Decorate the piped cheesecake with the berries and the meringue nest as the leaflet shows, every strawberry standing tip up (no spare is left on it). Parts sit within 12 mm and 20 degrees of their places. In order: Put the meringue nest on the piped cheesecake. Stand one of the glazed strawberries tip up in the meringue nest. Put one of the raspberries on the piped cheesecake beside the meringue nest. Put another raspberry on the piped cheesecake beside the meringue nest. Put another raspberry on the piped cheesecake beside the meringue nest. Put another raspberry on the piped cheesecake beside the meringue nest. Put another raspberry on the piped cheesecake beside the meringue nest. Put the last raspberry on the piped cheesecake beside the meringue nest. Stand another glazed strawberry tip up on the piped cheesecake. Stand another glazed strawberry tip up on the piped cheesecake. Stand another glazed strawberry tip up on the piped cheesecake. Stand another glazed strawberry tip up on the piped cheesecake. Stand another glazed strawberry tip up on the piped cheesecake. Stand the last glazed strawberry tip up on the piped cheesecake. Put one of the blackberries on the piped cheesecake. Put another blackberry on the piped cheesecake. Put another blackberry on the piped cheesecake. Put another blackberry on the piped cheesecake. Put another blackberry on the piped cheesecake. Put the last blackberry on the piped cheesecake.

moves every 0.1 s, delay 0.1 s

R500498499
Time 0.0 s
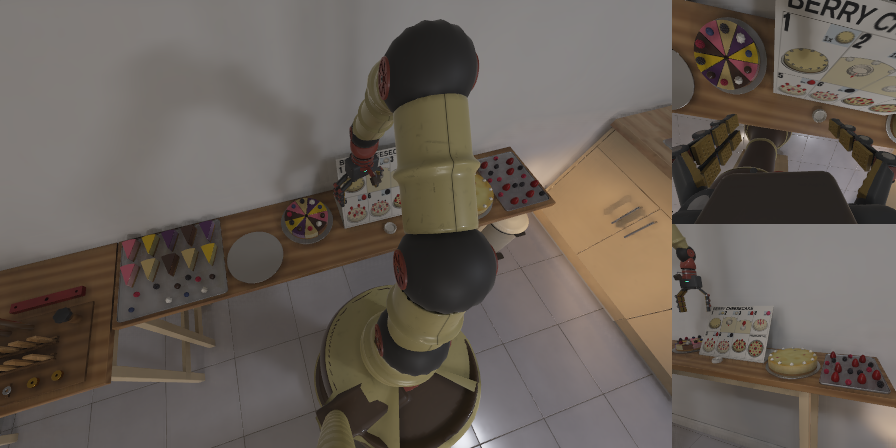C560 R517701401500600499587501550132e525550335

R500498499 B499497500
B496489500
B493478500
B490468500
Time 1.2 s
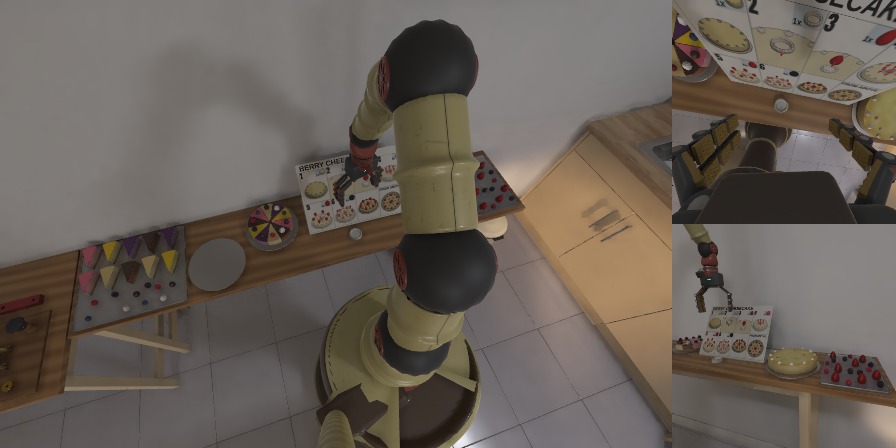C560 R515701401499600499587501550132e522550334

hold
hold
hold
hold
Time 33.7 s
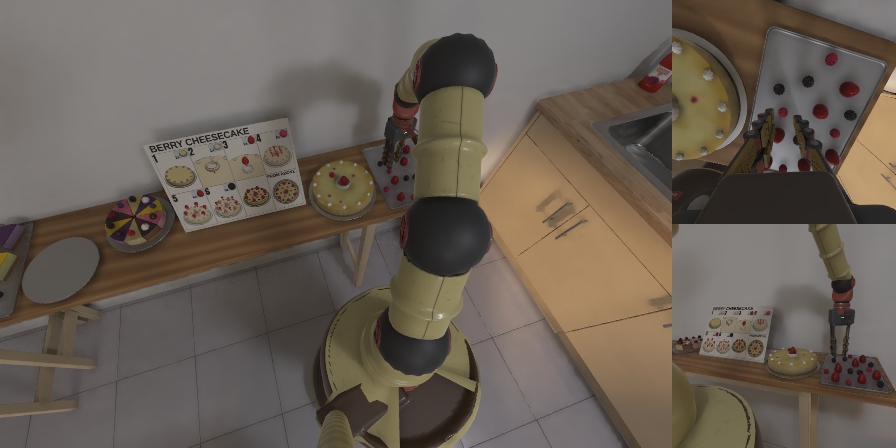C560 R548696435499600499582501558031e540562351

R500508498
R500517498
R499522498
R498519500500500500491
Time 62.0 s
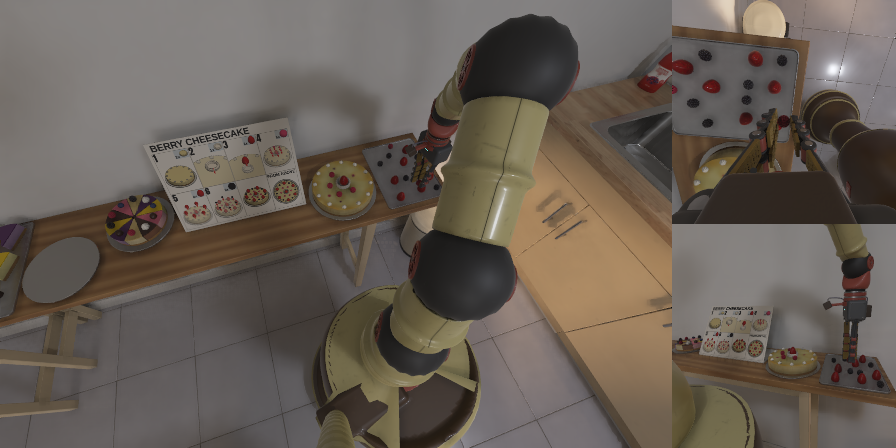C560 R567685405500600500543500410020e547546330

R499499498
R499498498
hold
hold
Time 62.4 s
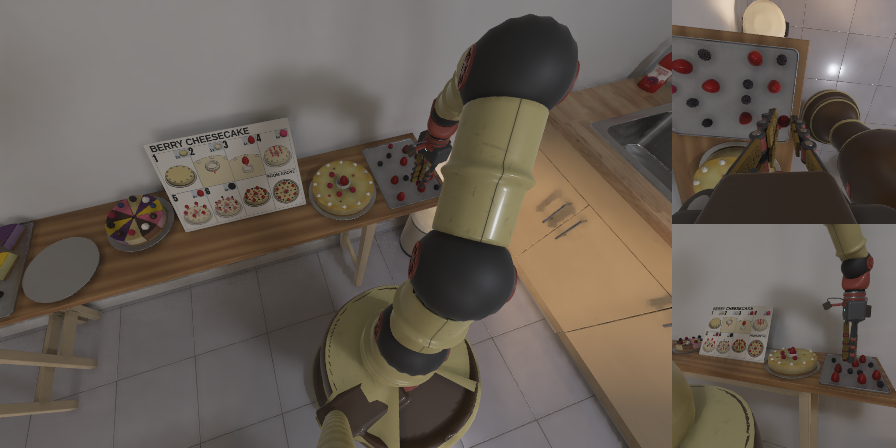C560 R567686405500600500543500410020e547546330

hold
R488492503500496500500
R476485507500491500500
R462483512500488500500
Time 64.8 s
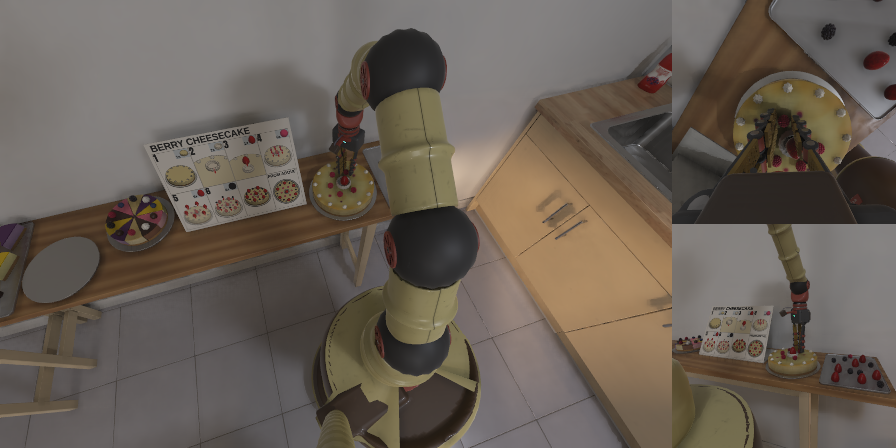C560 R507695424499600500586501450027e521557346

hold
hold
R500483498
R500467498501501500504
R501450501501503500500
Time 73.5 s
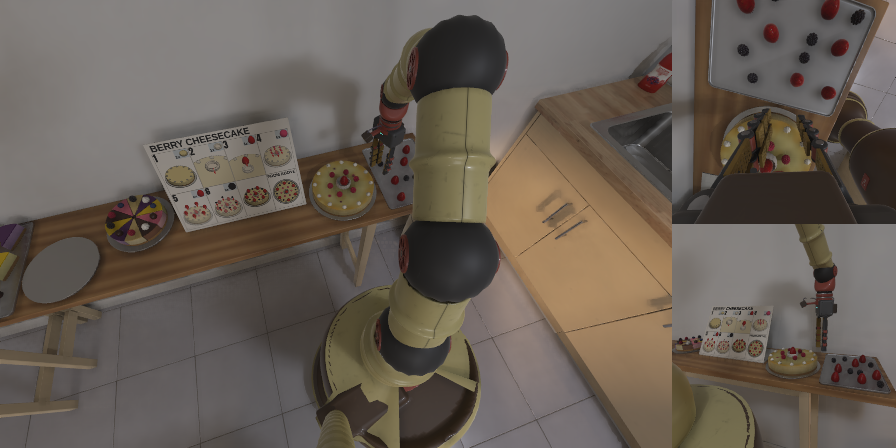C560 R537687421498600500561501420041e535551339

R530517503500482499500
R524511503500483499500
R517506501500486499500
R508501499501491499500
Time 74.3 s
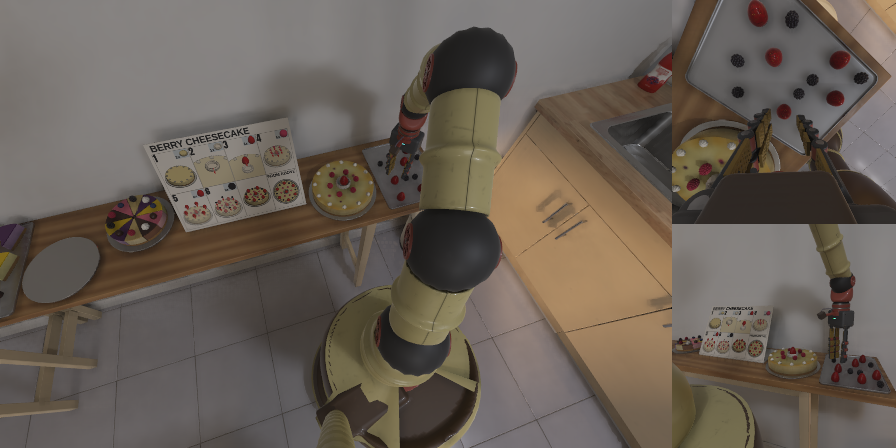C560 R551695423500600500584500445041e541556345

hold
R500498499
R500498500
hold
R500498499
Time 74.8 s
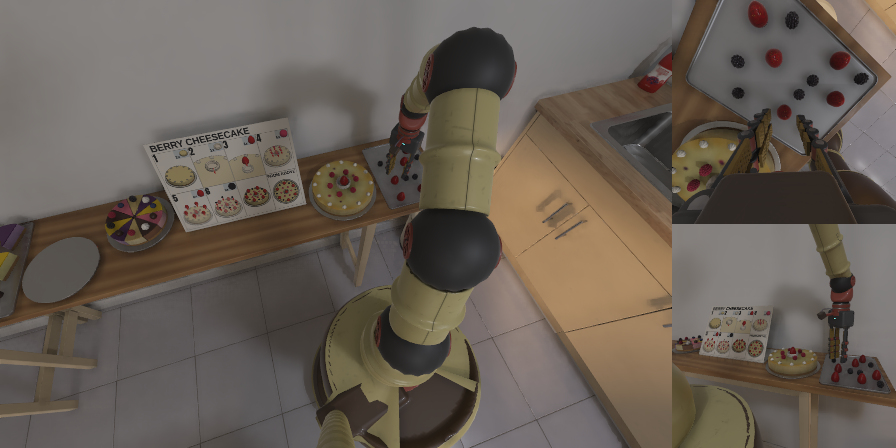C560 R552695423500600500583500445041e541556345

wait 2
R500507499
R500516499
R500521498
R500517498500500500490
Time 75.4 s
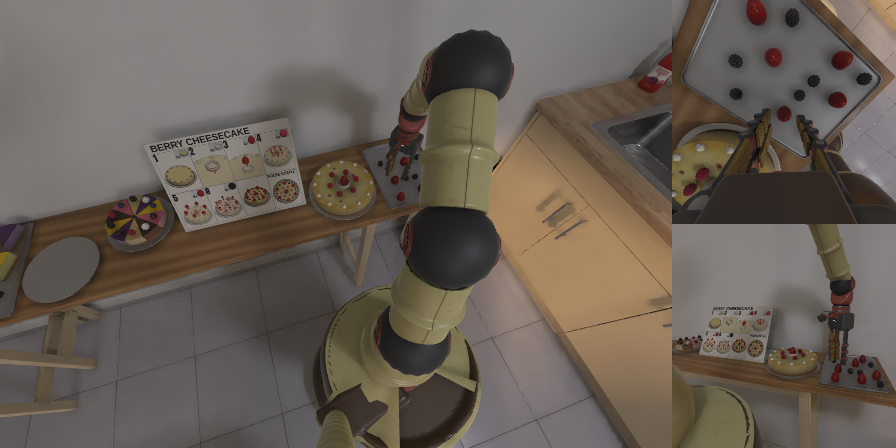C560 R552699423500600500583500445041e542558347

R500512497
R500506497
R499502497
R499500498
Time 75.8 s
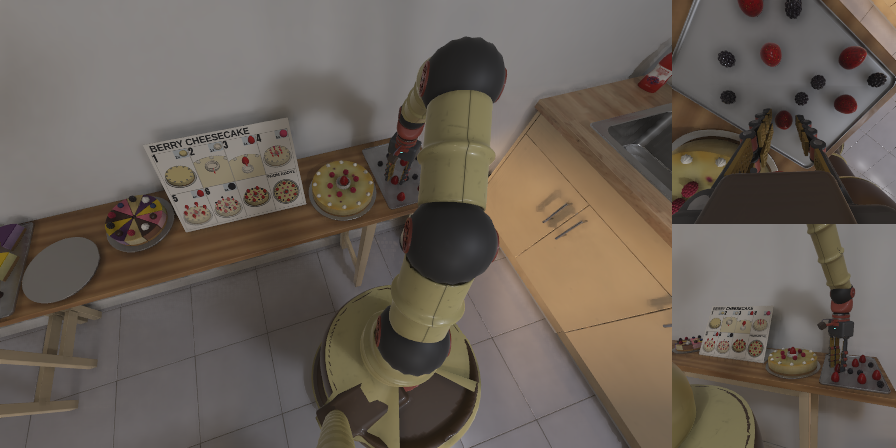C560 R552705423500600500583500445034e542561349

hold
R500498499501500500494
hold
R500498498500500500494
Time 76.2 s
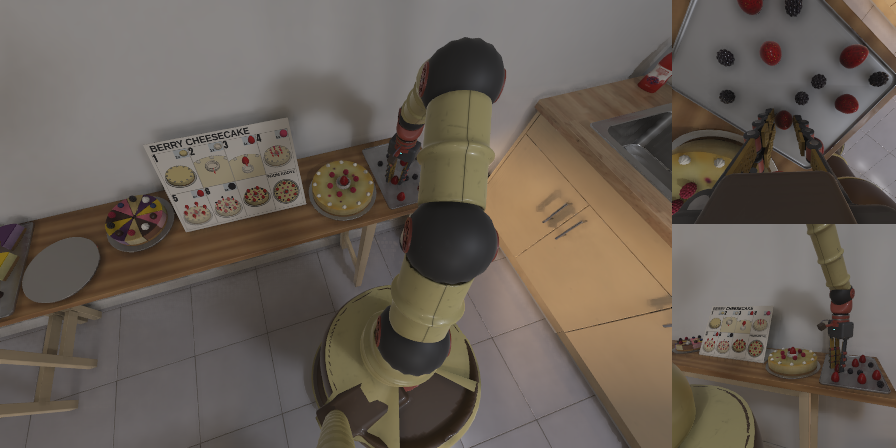C560 R552705423500600500583500445030e542561349

hold
R500496500
R500486500
R500473500
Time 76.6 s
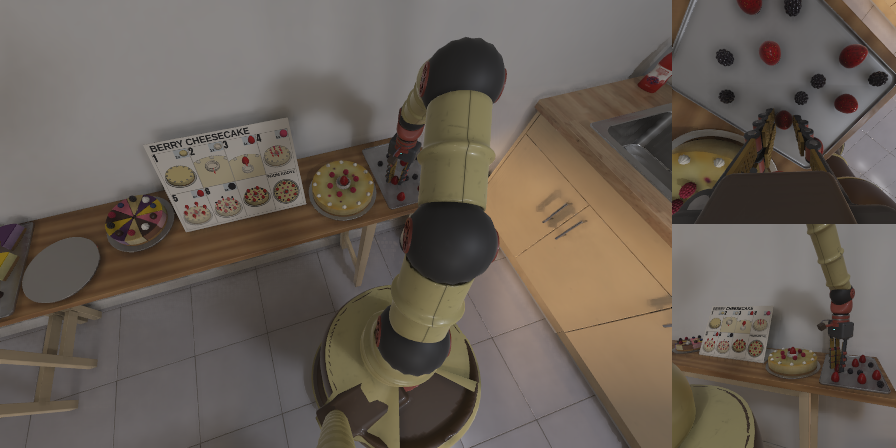C560 R552705423500600500583500445029e542561349

R499459501500496500500
R498454501500493500500
R499461501500491500500
R500473499499491500500
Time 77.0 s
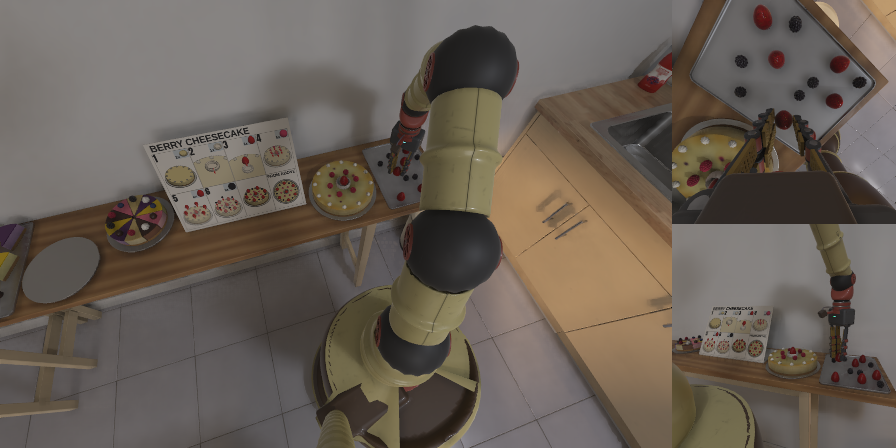C560 R552691424500600501586501449029e541554343

R501487499499494500500
hold
hold
hold
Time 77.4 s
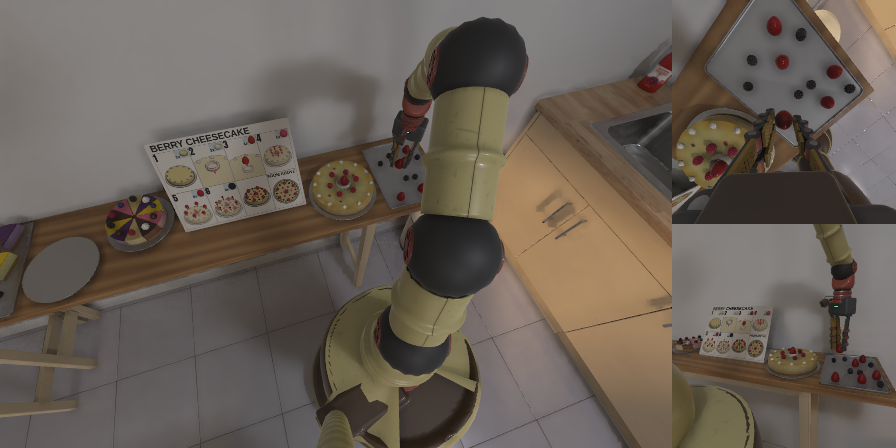C560 R552684424500600500590500457029e541552341

hold
hold
R500497498
hold
R499498498
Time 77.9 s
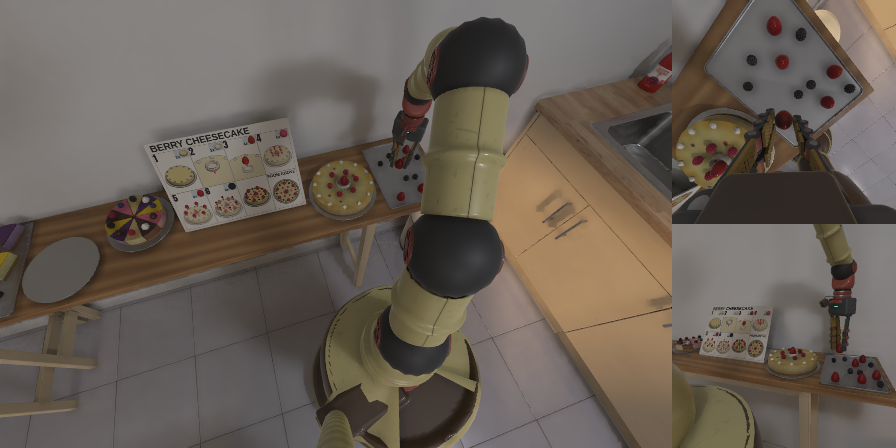C560 R552684424500600500590500457029e541552340

hold
hold
hold
R486494496500496500500
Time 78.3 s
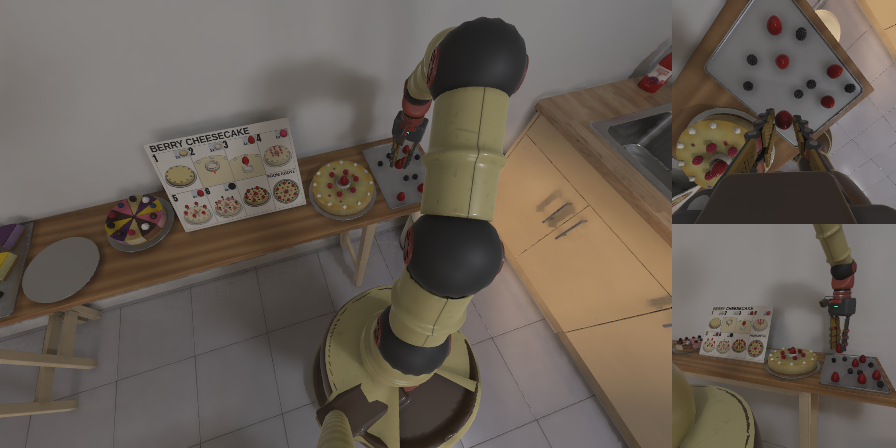C560 R552684424500600500590500457029e541552340

R471490494500491500500
R456488493500488500500
R448490493500488500500
R445492494500487501500
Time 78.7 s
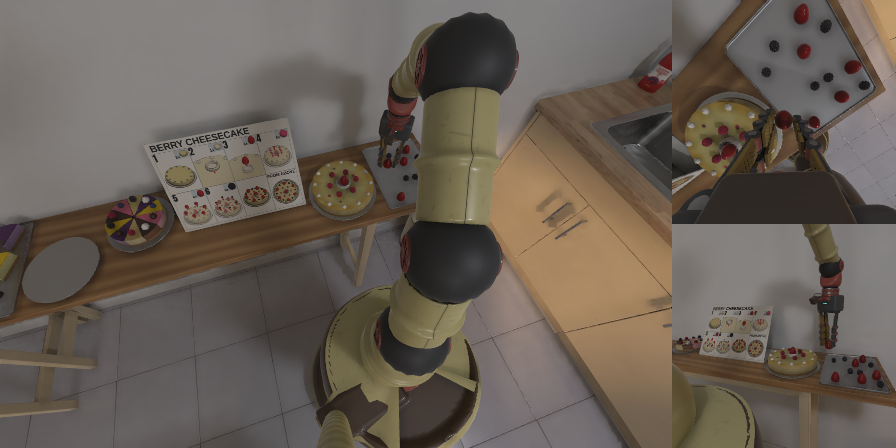C560 R539681422500600500595500468029e536549338

R446493494500487501500
R447495494500487501500
R447497495500487501500
R446499496500486501500
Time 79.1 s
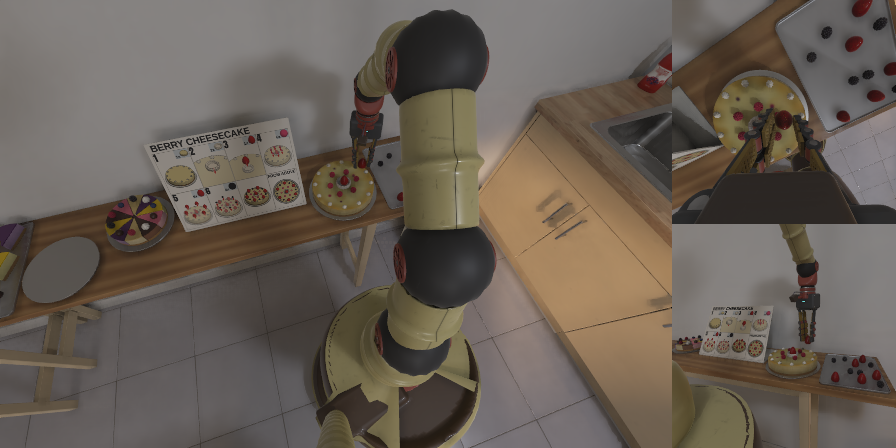C560 R516679420500600500599500487029e527548335

R445501497500487501500
R445503497500487501500
R447505496500487501500
R457511495500487501500
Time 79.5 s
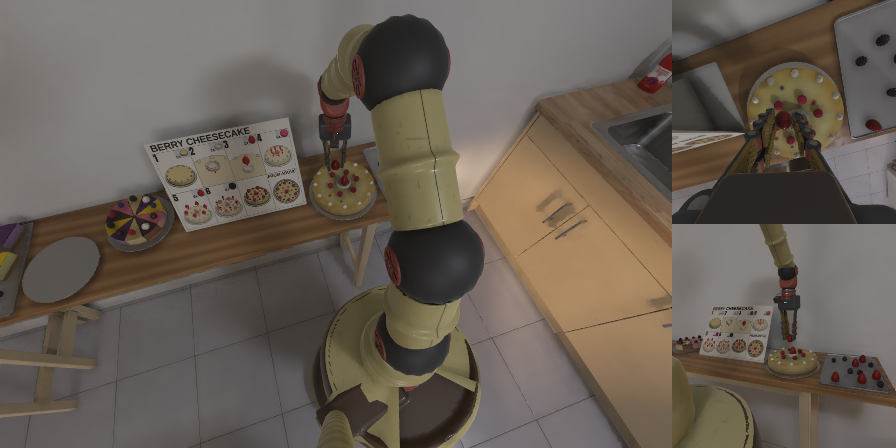C560 R497680419500600500600500503029e517549336

R470520495500489501500
R485525497500493501500
R495524499500497501500
R500518499
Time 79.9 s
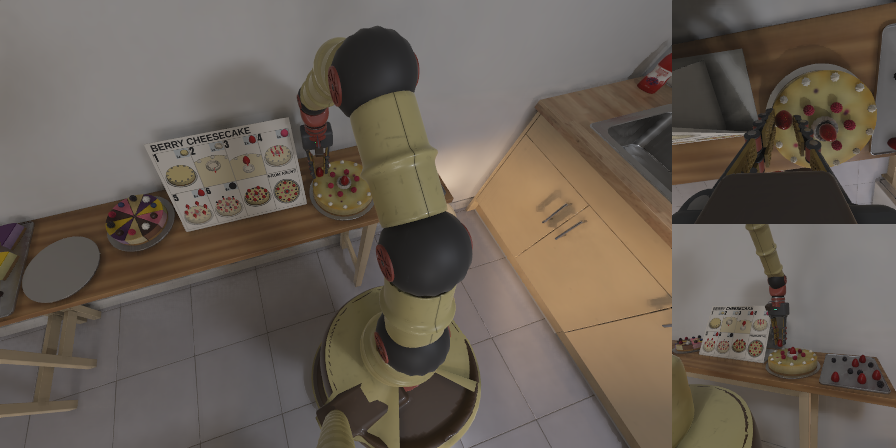C560 R483689417500600499598500519029e511553339

R501511499501500501515
R501505498501500500508
hold
hold
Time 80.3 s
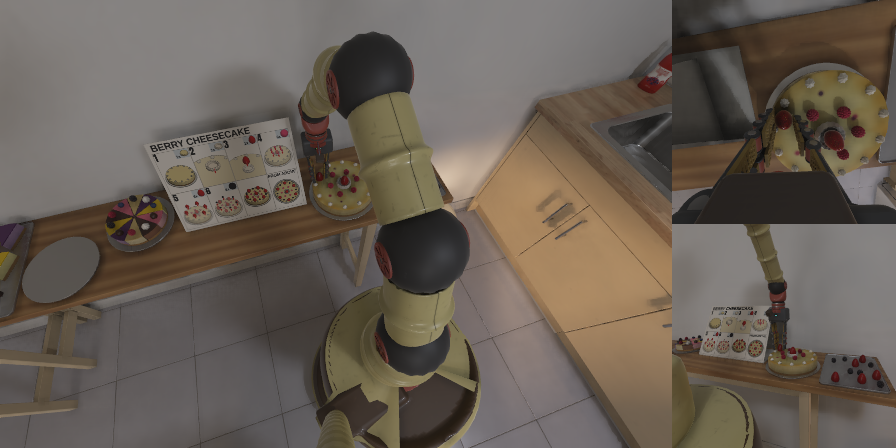C560 R483694417500600500598500520029e509556341

hold
hold
hold
hold
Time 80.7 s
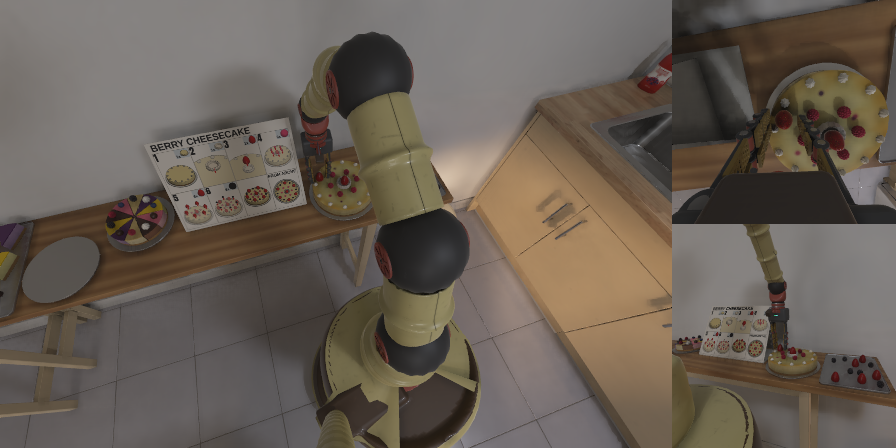C560 R483694417500600500598500519044e509556341

hold
hold
hold
hold
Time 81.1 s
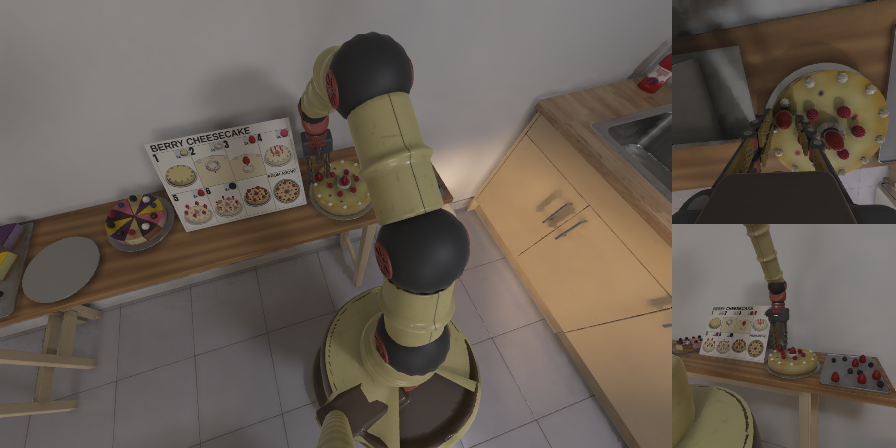C560 R483694417500600500598500519037e509556341

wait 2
R501498500
hold
R501499500
R501499499
hold
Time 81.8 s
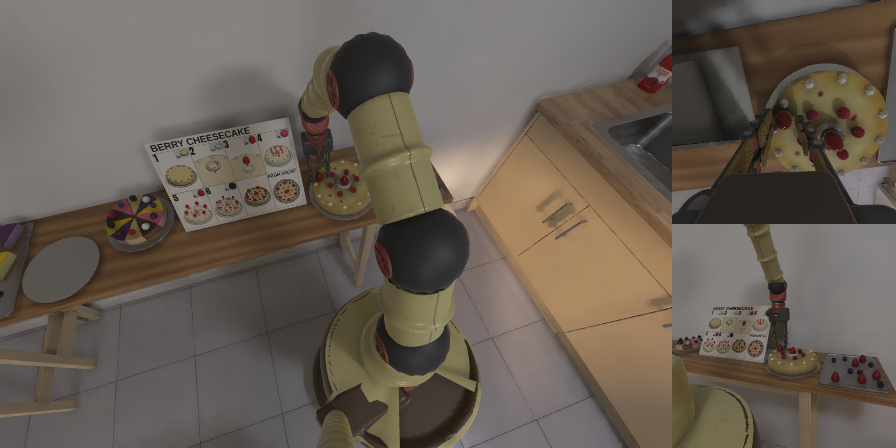C560 R483694417500600500598500519037e509556342

R501498499
R501490499
R501477499
R505463499500499500504
R511457496
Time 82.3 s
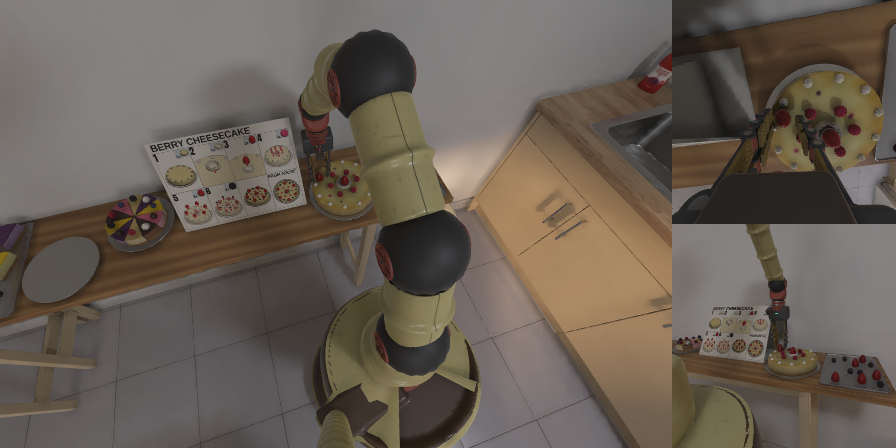C560 R483690417500600500598500519037e510554340

R523463493
R538481490
R550498489499499500500
R555506490
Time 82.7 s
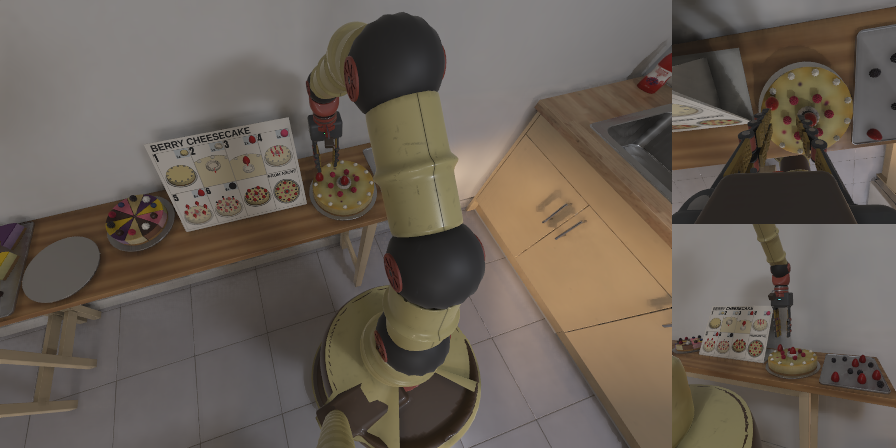C560 R492677416500600500598500520041e516547333

R555509491500499500500
R553511490
R552513489500499499500
R553514489
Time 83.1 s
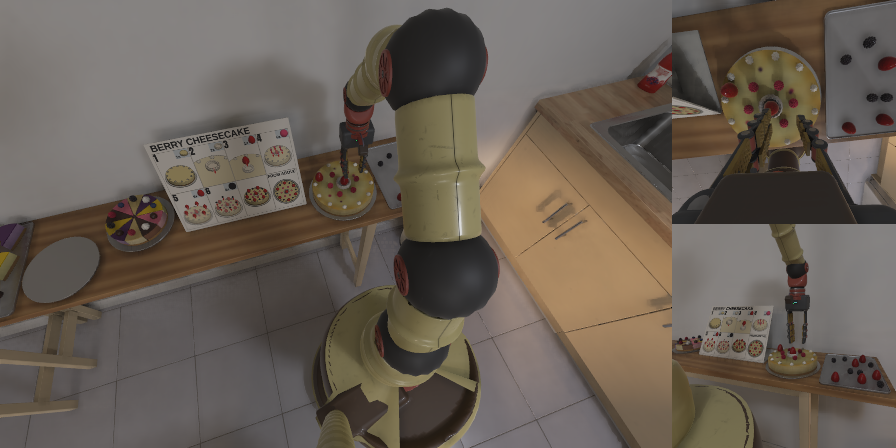C560 R514681412498600500598502522041e525545331

R554515490500499499500
R554515491500499499500
R553516492500499499500
R551517491500499499500
